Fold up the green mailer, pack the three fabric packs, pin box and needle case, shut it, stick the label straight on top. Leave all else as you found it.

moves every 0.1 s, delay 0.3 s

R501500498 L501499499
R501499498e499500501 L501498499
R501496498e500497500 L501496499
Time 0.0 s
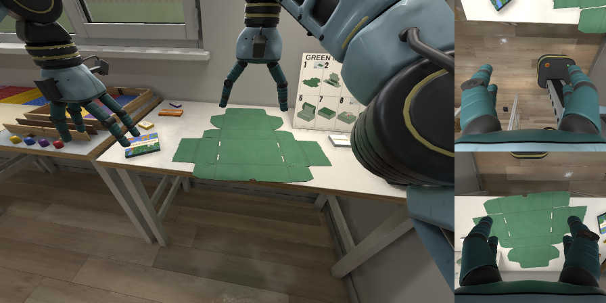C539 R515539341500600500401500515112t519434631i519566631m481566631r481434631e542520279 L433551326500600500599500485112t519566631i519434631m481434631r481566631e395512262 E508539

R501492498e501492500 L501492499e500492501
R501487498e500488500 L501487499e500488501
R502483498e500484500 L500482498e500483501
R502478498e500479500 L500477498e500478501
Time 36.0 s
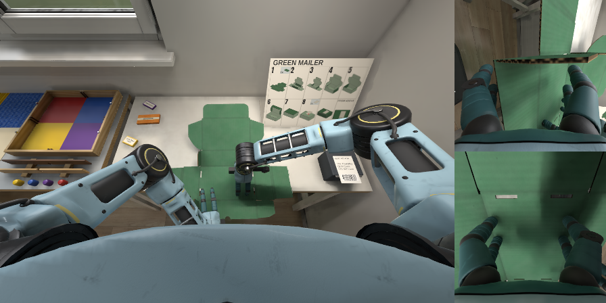C563 R515671305500600500501500400100t519442631i519558631m481558631r481442631e579575298 L481675280479564574500424565112t519566631i519434631m481434631r481566631e452597286 E500562

Rm500499500
Rr500499500
hold
hold
Ri500499501r500498500
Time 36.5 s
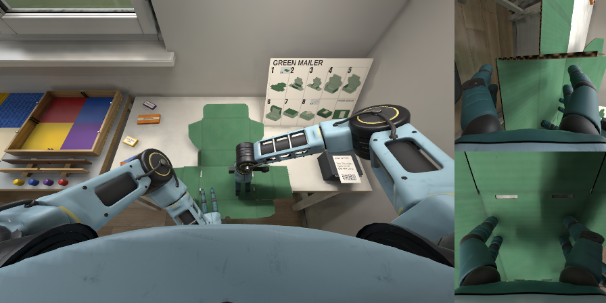C562 R515671306500600500501500400100t519442631i519559631m481559631r481443631e579575298 L481675280478563575500423564112t519566631i519434631m481434631r481566631e452598286 E500562

Rm500498501 L499499500
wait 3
L501494505501499500500
L502488511500499500500
Ri500498501m500497501 L502483513494501498500
Rr500497499 L501480512487504496500
Rr500498499 L501481513482505494500
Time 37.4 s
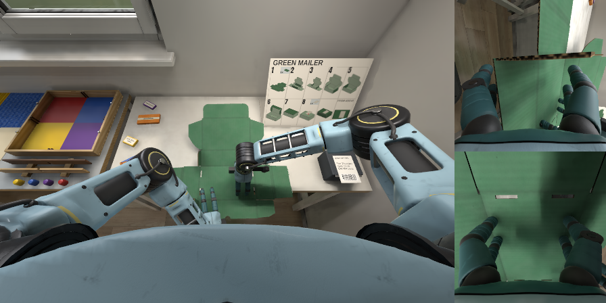C562 R515671306500600500501500400100t519442631i519558631m481559631r481443631e579575298 L482673282478562575499423564112t519566631i519434631m481434631r481566631e451596288 E500562

L501484514479505493500
L500489513478504493500m500504502
Rr500501500 L500492513478504492500m500505502
Rm500499500 L500494512478503492500m500506502
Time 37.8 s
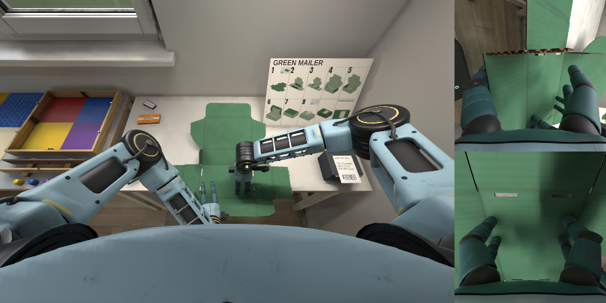C562 R515671306500600499500499400101t519441631i519557631m481557631r481440630e579575298 L482668285485576563500436577112t519566631i519434631m481431630r481566631e444587296 E500562

Rt499502500i500500499m500501500r500502501 L499496513477503493500e465466510
Ri500501500m500501500r500502501 L500497513477502494500m500506502e469468507
Rr500503501 L500499514477502494500e474470505
Rt499502501 L501500514476501496500e476477502
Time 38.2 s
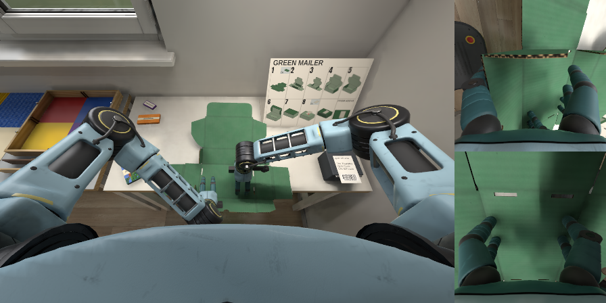C562 R515671306500600499500499400101t519440631i519557631m481556631r481440630e579575298 L482666288494591541499458591112t519566631i519434631m481433630r481566631e432575301 E500562

Rt500502501m500501500r500503501 L501502515476500497500m500504502e477488498
Rt500503501m500502500 L501504516475499498500i500501500e483495497
Rr500504501 L501507515476499498500e490500497
Ri500501500 L501508510477500499500
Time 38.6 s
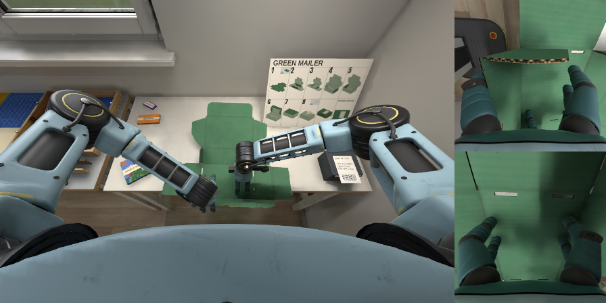C562 R515671306500600499500499400100t518441631i519558631m481557631r481440631e579575298 L482667292499599515500485599112t519566631i519433631m481434631r481566631e424568302 E500562

L501509504479500499500m500505503
Rm500503500r500504501 L501508501486500499500m500506503
hold
Lm500507503
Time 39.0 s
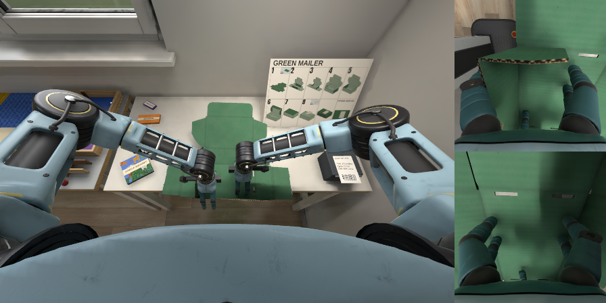C562 R515671306500600500500500400100t519441631i519558631m481557631r481441631e579575298 L483668294500599487500513599112t519566631i519433631m481432630r481566631e422568302 E500562

Ri500501499
Rt499503501m500504499 Lt500499500
Lm500507503r500499500
L499504502
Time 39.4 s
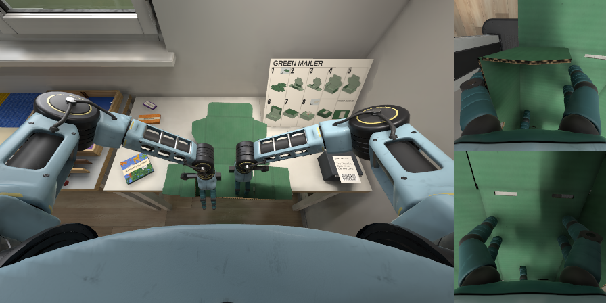C562 R515671306499600499500499400100t519442631i519558631m481557632r481442631e579575298 L483668295500599483499517599112t519567631i519434631m481433631r481567631e422569302 E500562

Rm500504499 L499501505497502500500t499499501r500498501
Rt500503501 L498501508498503501500
Rm500504499 L498504510498504501500t499499501
Rm500504499 L498507508499504500500
Ri500500501 L498507506t500501499r500502499
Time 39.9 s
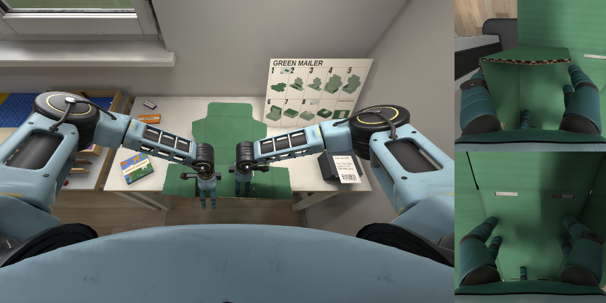C562 R515671306499600500500500400100t518442631i519558631m481557631r481442631e579575298 L483668295500598482501518598112t519565631i519434631m481434631r481565631e422568302 E500562

hold
Rt500503501m500502500 Lt500502499m500504501r500505498
Lr500507497
Lm500503501r500508497
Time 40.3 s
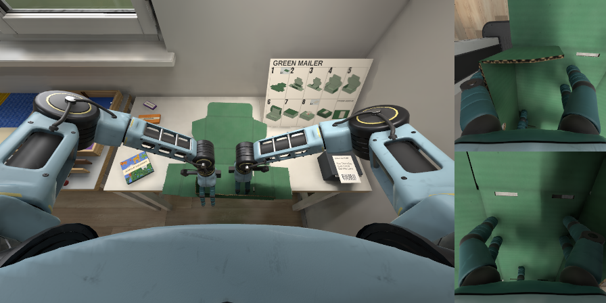C562 R515671307500600500500500400100t518442631i519558631m481560630r481442631e579575299 L483668298500599483504517599112t518564632i519434631m481435632r481561633e422568302 E500562

R502504498t500507500i500494500m500493501r500507500 Lt501501500r500510497
R502494499t500512500i500488500m500487501r500512500 Lm500502501r500510497
R504481499500502501500i500488500m500487501r500512500 Lm500501501r500511497
R508469498499510503500t500511500i500488500m500488500r500512500 L499506501497500501500r500509497
R515464495499520505500t500511500i500488500m500489500r500512500 Li500500501
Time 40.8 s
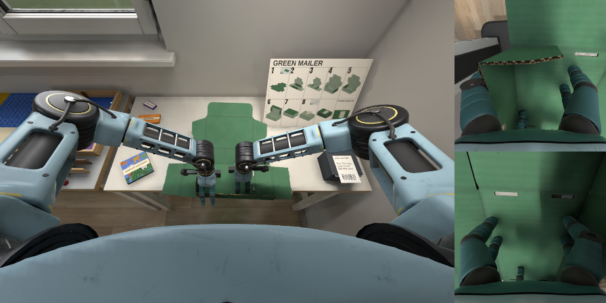C562 R515671306500600500500500400096t518444631i519556631m481559631r481444631e579575299 L483668298500599483504517599112t519566631i519434631m481436632r481562632e422568302 E500562

R520465491498527507500t500511500i500488500m500489500r500512500 Lm500502501r500502499
R523467490497531508500t500504500i500495500m500488500r500505500 Lm500503501r500499500
R525471488496532508500t500504500i500495500m500496500r500505500e545486476 Li500502501r500498500
R525474486496533508500m500495500e544487472 Lt500499500r500497501
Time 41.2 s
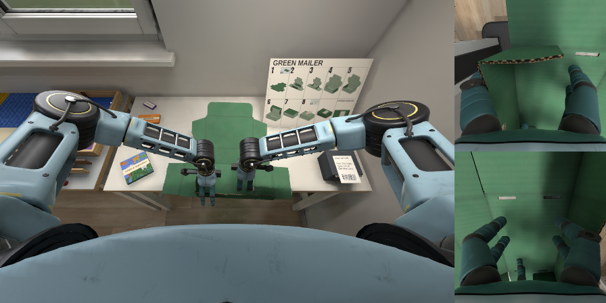C562 R518661305496600500486500401065t518460631i519541631m481544631r481459631e589570296 L483668297500599483505517598112t519567631i519433631m481434631r481572629e422568302 E500562

R526479482495533509500t500507499i500489499m500491499r500511499 Li500504501r500496501
R526485477494533509500t500519496i500471493m500471493r500529493 Lt499499500r500496501
R528493473493533509500t500499500i500501500m500499500r500499500 L499506500r500495501
R529500469492532509500t500494501i500508501m500507501 Li500503501m500501501r500496501
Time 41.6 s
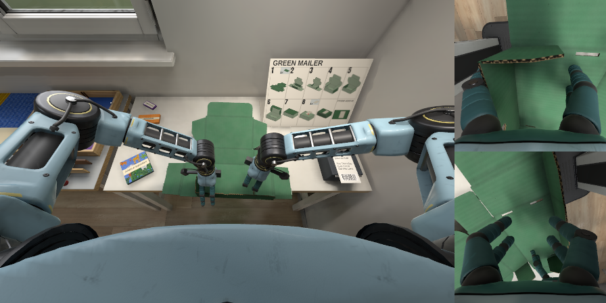C562 R526651300486599500451493413054t518465631i519535631m481536631r481465631e604565286 L482668298499599483504517598112t519567631i519432631m481435631r481571629e422568302 E500562

R532505466492532509500 Lr500496502
R533509464491531509500
R532511464491530509500 Lm500503501
R529515467492527509500r500499500
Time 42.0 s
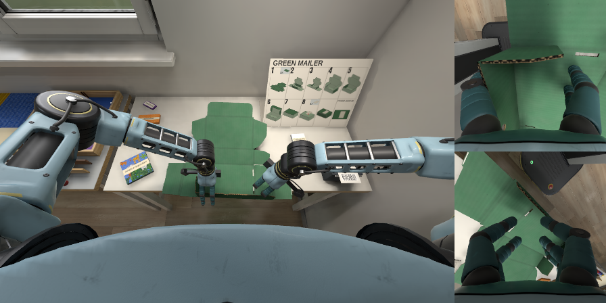C562 R536649291475597500423480439046t518468631i519530631m481529631r481470631e618564269 L482668298499599483504517598112t519566631i519434631m481434631r481567630e422568302 E500562

R522524478494519506500 Li500501501r500497501
R514533491496512503500 Lm500503501
R508532504498505501500 Lt500499501
R506525514 Lr500496502
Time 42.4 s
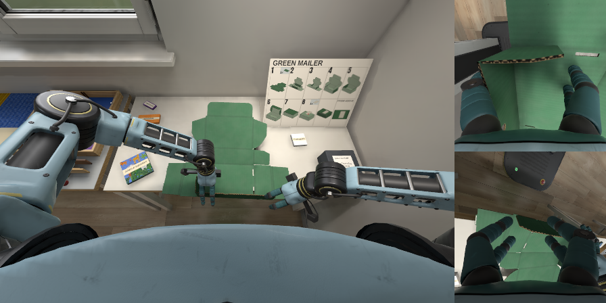C562 R546653279465593502410466471052t518466631i519534631m481534631r481466631e625561252 L482668298499599483504517598112t519566631i519435631m481434631r481567631e422568302 E500562

R505514526500500499500e494505519
R503507535500500498500e492504523
R497502541500500497500e490503528
R488500541500500497500
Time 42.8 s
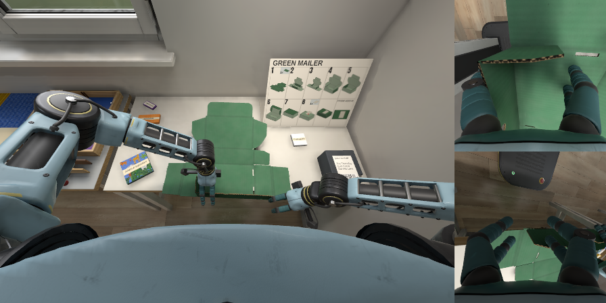C562 R550663280463593502409464479052t518466631i519534631m481534631r481466631e623564255 L482668298499599483504517598112t519566631i519433631m481435631r481566631e422568302 E500562

R477499536500500496500 Li500502500m500501500
R467497527500500495500
R460496517501501493500 Lt499499500m500500501
R456496507501500492500 Lm500499500
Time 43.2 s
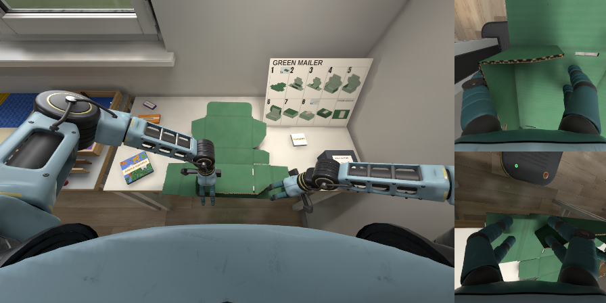C562 R548664294465594501408467478052t518466631i519534631m481534631r481466631e619566266 L482668298499599483504517599112t519566631i519434631m481435631r481566631e422568302 E500562

R457496497500500491500e469514534 Lr500496501
R461496490500500492500
R473498490500500494500 Lt499499501m500502501
Ri500503500 Li500500501
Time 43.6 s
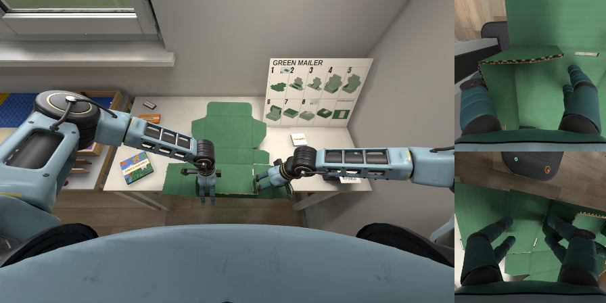C562 R536663299473596501406474478051t518466631i519533631m481534631r481466631e610571278 L482668298499599484504516599112t519566631i519435631m481433631r481566631e422568302 E500562

R495500497 Lm500503502
Ri500503500
Ri500504500 Lm500504502
R499500499500500500500 Li500503501m500505502
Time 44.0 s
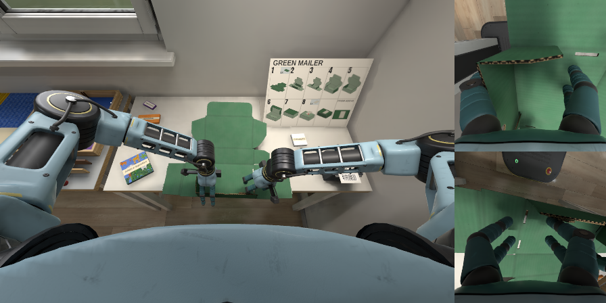C562 R528662297480598501404480479050t518466631i519532631m481534631r481466631e605573282 L483668298499599484504516599112t518566631i519434631m481432630r481566631e422568302 E500562

Ri500505500 Lm500506502r500496502
Li500504501
R502493500i500506501 Li500503501
R505481503 Lm500504501
R509469507 Lt500498500
R510461512500500501500
